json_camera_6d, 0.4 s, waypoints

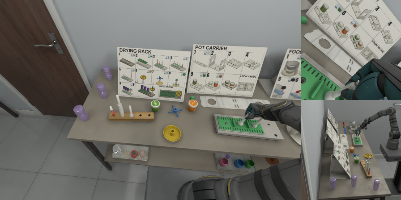R 475 83 679, 0 64 77, 26 -74 62, 0, tips 13 32 104, 13 50 105, 5 37 57. Base. Head 5 50. Camera 679, 0 -64 -77
{"arm": {"position": [0.475, 0.083, 0.679], "rotation": [-0.965, -0.199, 0.168, 0.261, -0.739, 0.621], "gripper": 0.000, "thumb": [0.013, 0.032, 0.104], "index": [0.013, 0.050, 0.105], "middle": [0.005, 0.037, 0.057]}, "base": [0.000, 0.000, 0.000], "head": [0.087, 0.873]}

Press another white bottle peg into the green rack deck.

{"arm": {"position": [0.475, 0.089, 0.686], "rotation": [-0.967, -0.195, 0.163, 0.254, -0.744, 0.618], "gripper": 0.000, "thumb": [0.017, 0.061, 0.088], "index": [0.019, 0.022, 0.090], "middle": [0.005, 0.037, 0.053]}, "base": [0.001, 0.000, 0.001], "head": [0.090, 0.886]}
